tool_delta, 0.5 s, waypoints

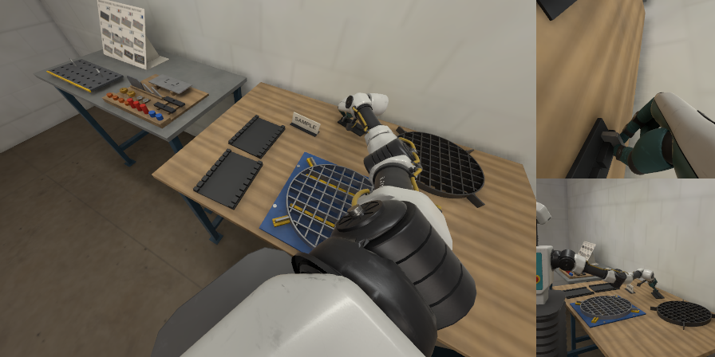R 396 520 749, 42 79 45, -68 -6 73, 0, tips 15 38 124, 16 55 125, 7 45 63, -10 42 56, -22 41 51. Base. Head -38 52. Camera 556, 3 82 58, 100 -3 0

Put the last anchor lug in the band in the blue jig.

R470506446504500505501t501508498i501493498m500500500r500500500l500500500 B500500500
